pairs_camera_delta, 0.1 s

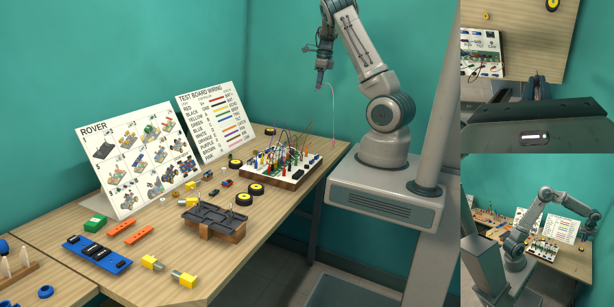R 392 -302 1608, -8 91 40, 38 -34 86, 10. Base. Camera 609, 2 -93 -38

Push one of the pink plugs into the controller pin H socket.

position x=-6 y=-8 z=-10 rotation rx=-0.7 ry=-7.9 rz=-5.8 grip=-10 | base forward=+0 left=+0 turn_left=+0.0
